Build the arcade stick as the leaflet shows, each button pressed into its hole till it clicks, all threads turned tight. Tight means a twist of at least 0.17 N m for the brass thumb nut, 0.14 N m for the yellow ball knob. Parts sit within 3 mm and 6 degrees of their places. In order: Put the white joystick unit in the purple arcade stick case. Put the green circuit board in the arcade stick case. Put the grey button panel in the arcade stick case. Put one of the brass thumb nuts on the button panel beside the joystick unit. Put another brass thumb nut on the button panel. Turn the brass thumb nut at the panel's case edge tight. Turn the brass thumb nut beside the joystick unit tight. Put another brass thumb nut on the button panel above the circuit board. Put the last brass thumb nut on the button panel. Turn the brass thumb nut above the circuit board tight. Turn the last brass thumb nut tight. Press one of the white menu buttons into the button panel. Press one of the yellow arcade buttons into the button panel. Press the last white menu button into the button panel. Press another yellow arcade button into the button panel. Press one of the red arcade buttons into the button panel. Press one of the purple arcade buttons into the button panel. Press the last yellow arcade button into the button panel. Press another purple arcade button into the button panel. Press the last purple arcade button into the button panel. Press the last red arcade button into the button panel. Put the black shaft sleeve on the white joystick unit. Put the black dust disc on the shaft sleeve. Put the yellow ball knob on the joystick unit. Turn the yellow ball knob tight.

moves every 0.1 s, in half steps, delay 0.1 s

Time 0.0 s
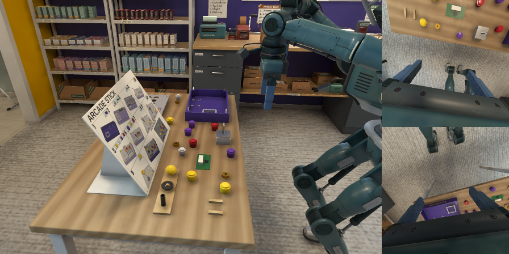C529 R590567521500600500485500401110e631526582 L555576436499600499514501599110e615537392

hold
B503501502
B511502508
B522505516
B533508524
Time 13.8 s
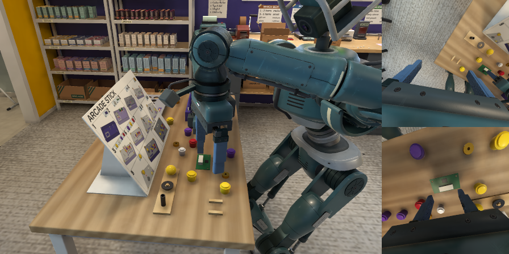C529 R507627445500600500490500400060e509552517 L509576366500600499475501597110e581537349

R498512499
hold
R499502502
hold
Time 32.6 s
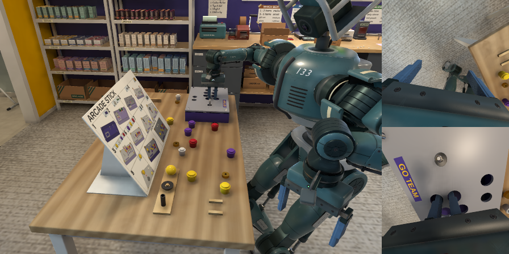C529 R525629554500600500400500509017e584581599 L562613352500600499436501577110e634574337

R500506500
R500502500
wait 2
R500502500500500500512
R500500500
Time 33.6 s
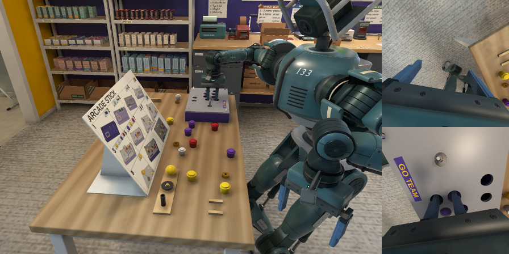C529 R525629554500600500400500509029e584581599 L562613352500600499436501577110e634574337

hold
R500484500
R500468500
R500462500
R500466500
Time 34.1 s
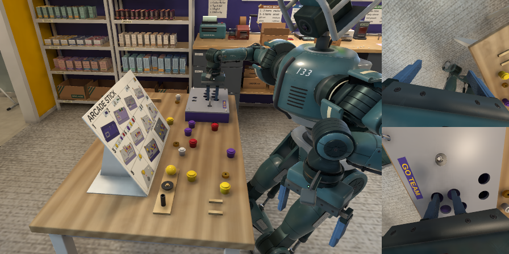C529 R525625554500600500400500509029e584581599 L562613352500600499436501577110e634574337

R500478500
hold
hold
hold
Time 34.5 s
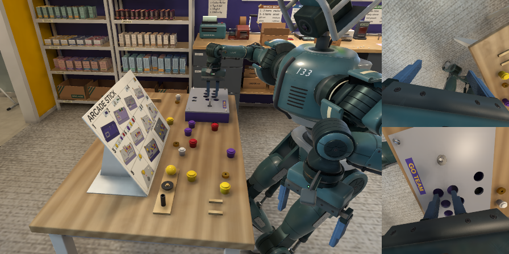C529 R525621554500600500400500509029e583580599 L562613352500600499436501577110e634574337

B502498500
B508491500
B516483500
B523476500
B526472500
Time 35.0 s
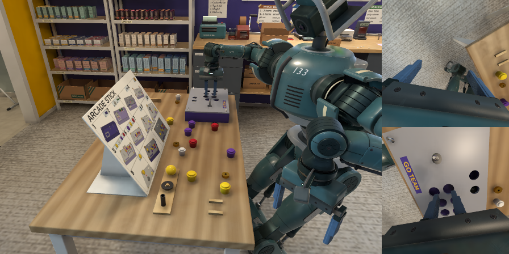C529 R519621557500600500400500509029e575580604 L556613355500600499436500577110e627574342

B525472500
B521477500
B515485500
hold
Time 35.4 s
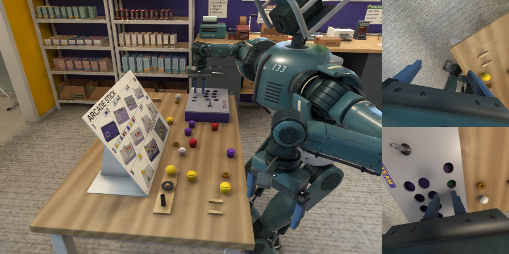C529 R507622566500600499400500509029e564580611 L543613363500600499436501577110e615574349

hold
hold
hold
hold
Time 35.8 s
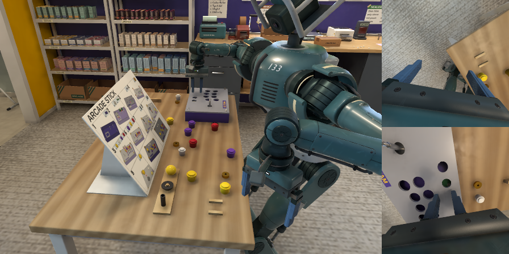C529 R506621566500600500400500509029e564580611 L543613363500600499436501577110e615574349

hold
hold
R480500497497502500510 L496506518500498500460
R455500493 L490512538500494500460
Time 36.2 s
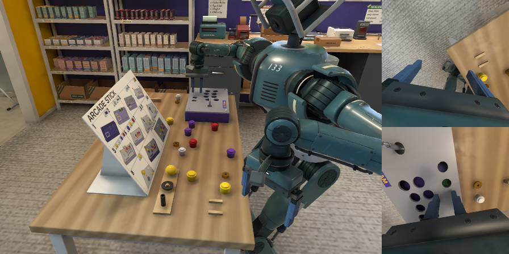C529 R504621566500600499400500509032e563580611 L543613365500600499436500577108e615574349

R427502489494504501500 L483518563500490500460
R407502485492506501500 L480524581500486500460
R396500484490506503500 L478526592501484498460
R391500483490506503500 L476528595503484500460
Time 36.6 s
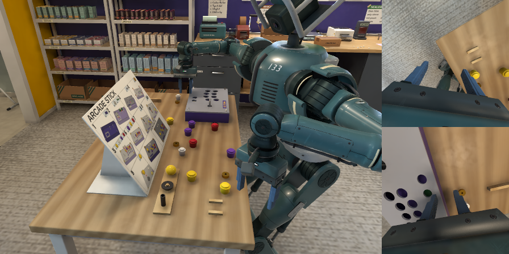C529 R489621563500600495401500512039e551574611 L539617378500600498430501571076e609569347

R390500482490508503500 L476528595502484501467e416452497
R390500482492508504500 L476528598502484501500
R390500482492506504500e421464461 L476528598502484501500
R389500479492506504500 L476528595502484501500
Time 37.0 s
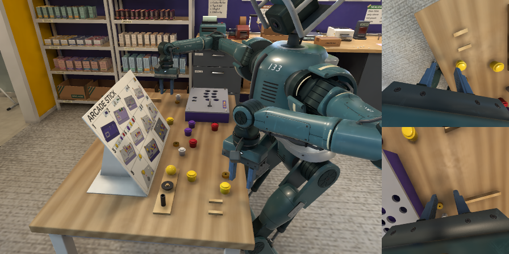C529 R463622559498599487402500518039e529565603 L533624402500600499421501562039e584557348

R390498475492506504500 L475528593502484501500
R395502466490506503500 L476526588502484501500
R397502457489508504500 L481520569502488501500e414482542
R401502448489508504500 L487512546502492501500e445490531
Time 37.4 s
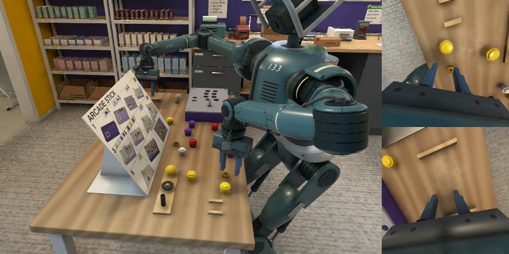C529 R440622552496598481403500523039e511561589 L529630420500600499415500553039e561552356

R413502439492506504500 L493506525
R426504432495504503500
R443506424 L498500503
R456506420
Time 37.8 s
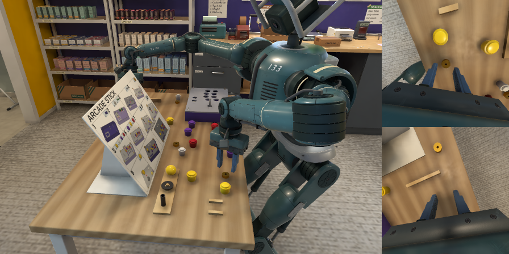C529 R424623538494597477403500526039e498563572 L528631423499600499414500551039e557552358

R468506414
R478508411
R482510412e475504435
R486518418e478504434
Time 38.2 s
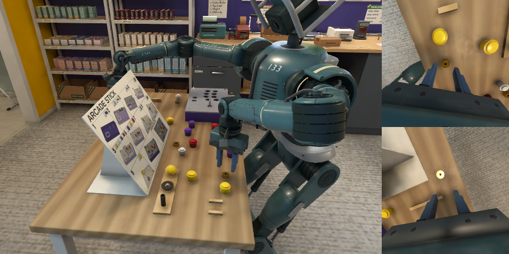C529 R418624519493597477403500526039e492564558 L528631423499600499414499551039e557552358

R490526441
R493530467
R497522488
R499510494
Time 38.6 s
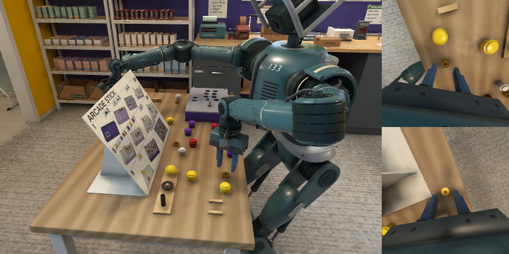C529 R416630510493597477403500526039e489566550 L528631423499600499414500551039e557552358

R498502499
hold
R500500500
hold
hold
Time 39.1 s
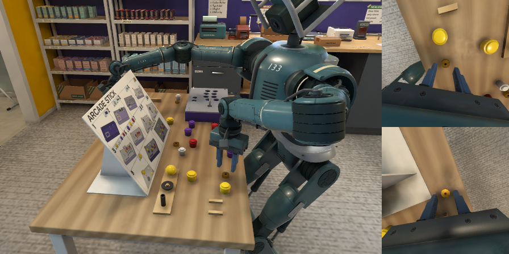C529 R416630510493597477403499526039e489567550 L528631423499600499414499551039e557552358

hold
R502512501498500499500 L498518499
R502522501 L500534497498498499500
R502530501 L500540497
R500528500 L500534500
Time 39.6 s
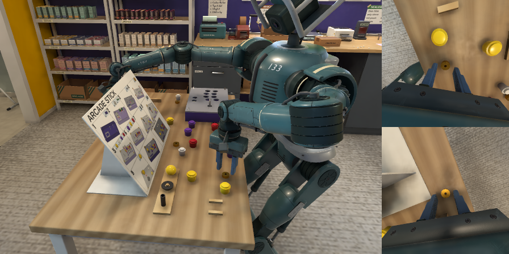C529 R417633510494597476403500526039e489569550 L527635423500600499414500551039e555555358

R500526500 L502522501
R500524500
R500514500
hold
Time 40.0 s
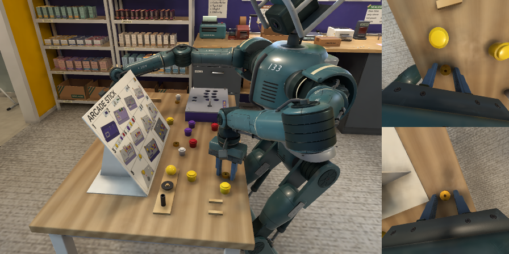C529 R417638510494597476403500526039e489571549 L527639423500600499414500551039e554556359

hold
R500500500500500500461 L500500500500500500461
hold
hold
hold
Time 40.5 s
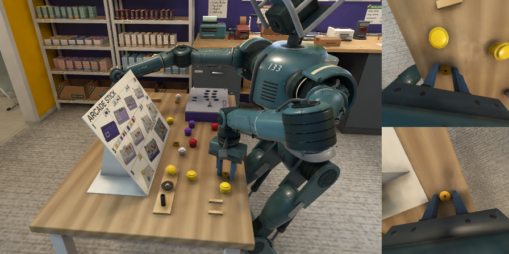C529 R417639510494597476403500526024e489571549 L527639423500600499414500551026e554556359

hold
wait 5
R500500497
hold
hold
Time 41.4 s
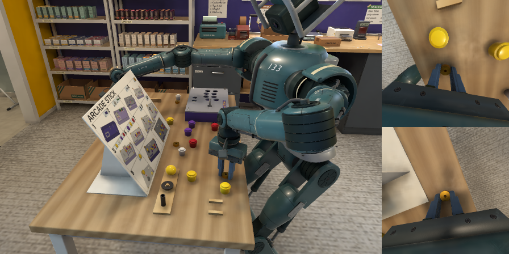C529 R417639510494597476403500526022e489571549 L527639423500600499414500551024e554556359

hold
R500482500 L500486500500496500500
R500464503 L498472499500490500500
R504448521 L498462499500472500500
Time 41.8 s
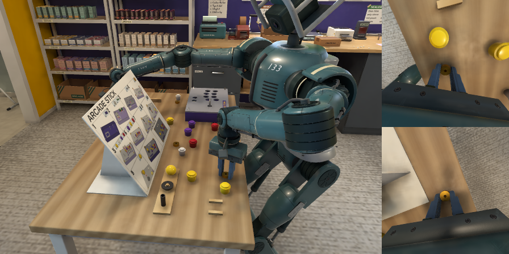C529 R416636510494597476403500526022e489569549 L527637423500600499413500549024e555555358

R508444542 L500460500500454500500e514478496
R512456568 L500460500500442500500e513476500
R516472586 L497462500500438500500e511480499
R524482595 L496464499500438500500e511482499
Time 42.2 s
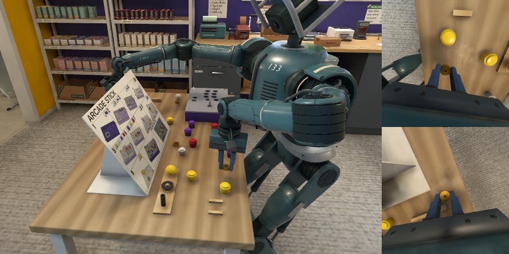C529 R419626521493597476403500526022e493564561 L527629423499600499401500515024e558551358

R535484591 L497468498500438500500e511482499
R552486582501498498500 L497472498500436500500e510484500
R566484568501492498500 L494474498500436500500e507486501
R581484549500482500500 L494476498500438500500e507486501
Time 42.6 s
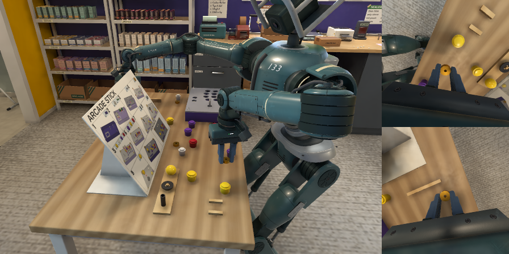C529 R428623539494597476403500525022e503561580 L526622422500600499405499468024e560547358

R593484530500474500500 L492480497500438500500e506486502
R601486514501472498500 L494484495500438500500e506488502
R601486501501474498500 L494488495500438500500e506486502
R601486491500476497500 L492492497500440500500
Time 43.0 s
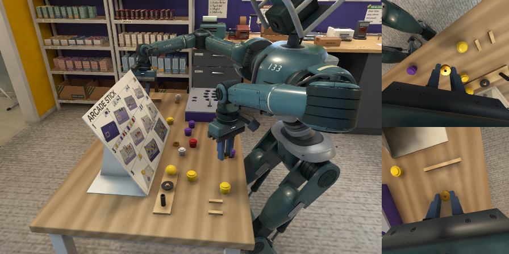C529 R448620545497597476400499507022e517561594 L525618422500600499429499429024e561544358

R601488485500478497500 L492494497500444500500
R595488483500478497500 L492496497500454500500
R589488484498478499500 L495498496500468500500
R572490486500482500500 L497500498500484500500
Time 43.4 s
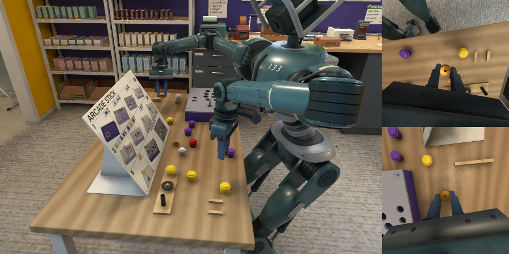C529 R466617543501597476400500493022e525564601 L524617421499600499458499409024e562544358

R551494490501488498500
R525498494
R507500498498498499500
hold
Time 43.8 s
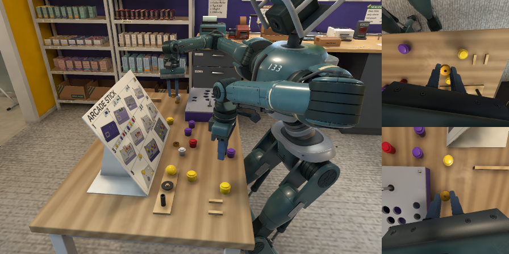C529 R478616540504597476401500484022e531566604 L523617421499600499465499406024e562544358

hold
hold
B498498498
B496494495
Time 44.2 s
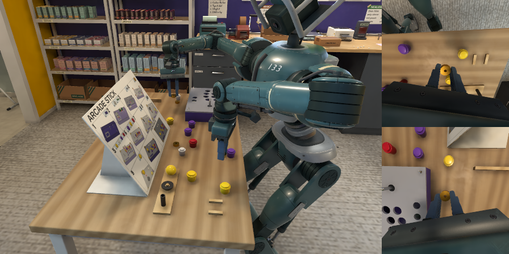C529 R478616541504597476401500484022e532566604 L523617421499600499465499407024e562544359

B494489492
B492484489
B489480486
B487477482
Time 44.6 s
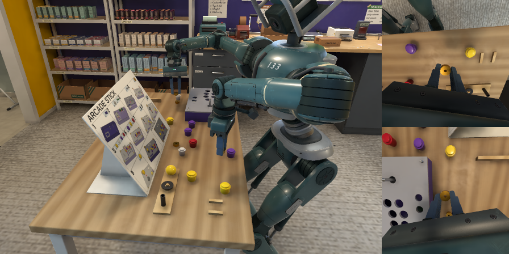C529 R482616551503597476401500487022e537566613 L523617430499600500462499408024e560544367

B485473480
B484470478
B482468476
B480466474
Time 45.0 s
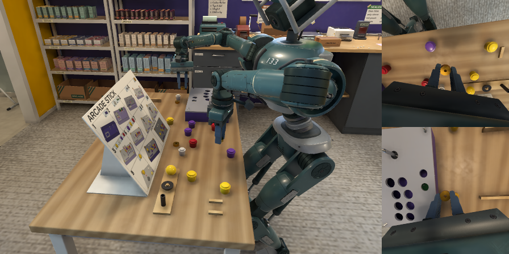C529 R490616572502597475400500493022e550566630 L524617449499600499456499410024e556544383

B479464473
B479463472
B479463472
B479463472
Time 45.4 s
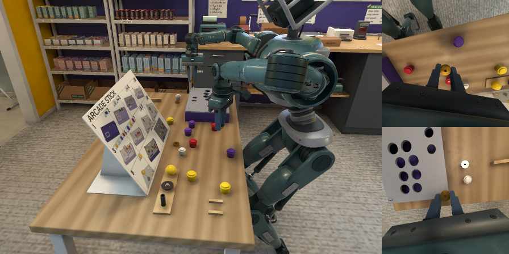C529 R503616598500597475400500502022e567566651 L526617472499600499448499414024e553544404

B480463473
B480465474
B481467475
B482469476
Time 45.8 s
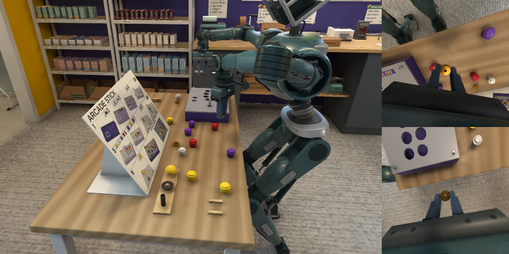C529 R518616622498597475400500510022e586566669 L530617494499600499442499419024e551544424

B484471479
L500500500 B486474481
B488478484
B490482486
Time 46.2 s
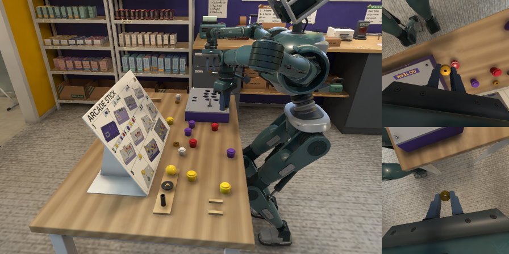C529 R529616638496597476401500515022e600566682 L535617510499600499437499422024e551544439

B493487490
B495491493
B498495497
hold
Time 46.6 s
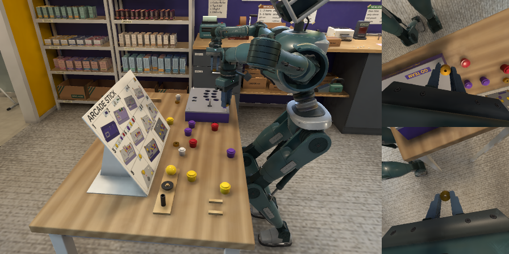C529 R534616644496597476402500518022e605566686 L537617516499600499435499424024e552544444

hold
hold
hold
R501500498500498500500 L500500500500498500500
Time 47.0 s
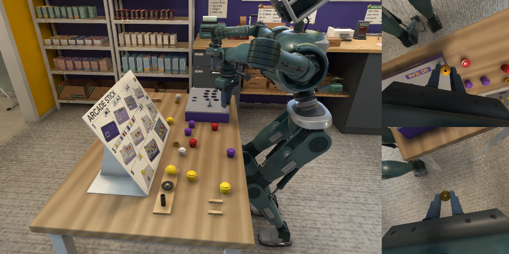C529 R534616644496597476402500518022e605566686 L536617516499600500435499424024e552544445

R501500488500488500500 L500500500500488500500
R504500475500476500500 L500500503500476500500
R508500461500460500500 L501500506500460500500
R512500449500448500500 L502500507500446500500
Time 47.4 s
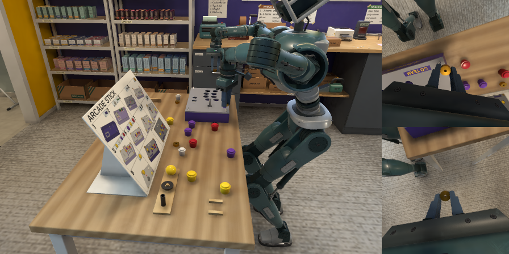C529 R535616640500597476400500500022e602565686 L537617517499600500450499414024e551543445

R513500441500440500500 L503500505500438500500
R511502440500436500500 L503502505500436500500e499486512
R511500440498436499500 L502502507500436500500
R511500440498436499500e442482480 L501500508500436500500
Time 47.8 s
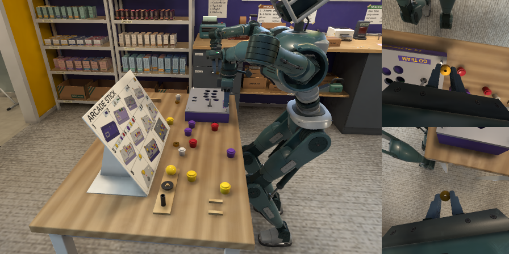C529 R537616628509597478408500460022e595563684 L537617518499600500488499401024e551542447

R514500440500436500500e443482478 L502500507498434499500
R513500441500438500500e443480473 L502500507500434500500
R510502442500438500500 L502500507500438500500
R510500442500436500500 L503500505500442500500
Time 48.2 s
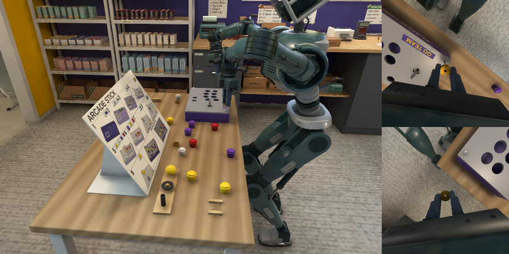C529 R540617614520597486441500419022e579558677 L538617520499600499541500409024e550539450

R510500442500436500500 L502500504500454500500
R510500442497436500500 L500502503500470500500e498490506
R510500442497438500500 L500500503500484500500
R510502442500438500500 L500500503500492500500
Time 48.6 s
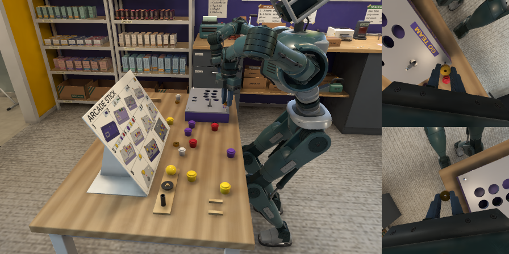C529 R542617601524597496486500401022e566556668 L538617521499600499563500422024e550537451

R509502443500440500500 L500500500
R508500448500444500500
R505500461500456500500e463492456
R503500474500470500500
